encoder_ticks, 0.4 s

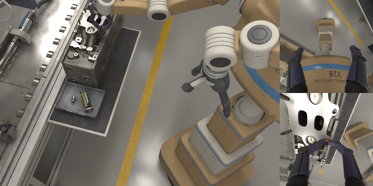R joints 42 33 13 50 66 -105 117, 377 -630 1103, 5 -4 -100, -83 56 -6, 7, tips 0 -12 146, 0 11 146. L joints 151 -18 -134 74 -12 80 -53, 313 -24 1416, -18 0 -98, 0 -100 0, 126, tips 0 75 146, 0 -74 147. Torso joints 760. Camera 681 193 2117, -25 -39 -88, -86 50 2
2525,2424,2193,2619,2803,853,3379,7,0,-12,146,0,11,146,3762,1847,525,2893,1914,2956,1445,126,0,75,146,0,-74,147,760

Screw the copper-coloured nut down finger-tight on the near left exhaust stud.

2633,2408,2221,2466,2949,960,3692,0,0,-2,141,0,-3,141,3760,1845,525,2890,1914,2957,1446,126,0,75,146,0,-74,147,760
